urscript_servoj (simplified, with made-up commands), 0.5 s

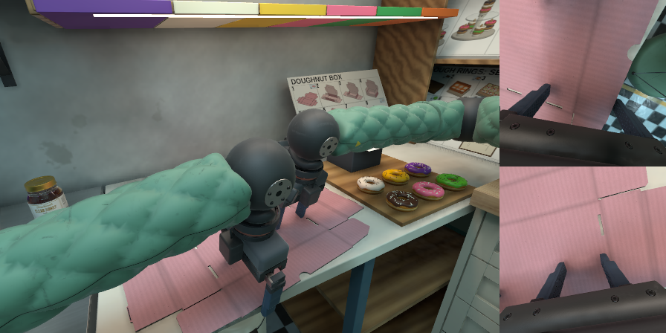R joints 78 39 -82 129 -114 95 -95, 616 -56 17, 27 1 -96, 3 -100 0, 60. L joints 74 45 -80 139 69 -99 3, 530 105 14, 21 1 -98, -98 -3 -21, 110. Torso joints 576. Base. Camera 245 259 354, 79 -47 -40, -53 -85 -4
right: servoj([1.3536, 0.6813, -1.4350, 2.2499, -1.9886, 1.6548, -1.6532])
right: rq_move(115)
left: servoj([1.2915, 0.7848, -1.3909, 2.4312, 1.2059, -1.7256, 0.0494])
left: rq_move(0)
set_torso([0.576])
set_base([0.000, 0.000, 0.0000])

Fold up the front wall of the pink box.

right: servoj([1.3437, 0.6806, -1.4430, 2.2468, -1.9887, 1.6496, -1.6558])
left: servoj([1.2931, 0.7845, -1.3891, 2.4210, 1.2076, -1.7233, 0.0400])
set_torso([0.575])
set_base([0.000, 0.000, -0.0001])
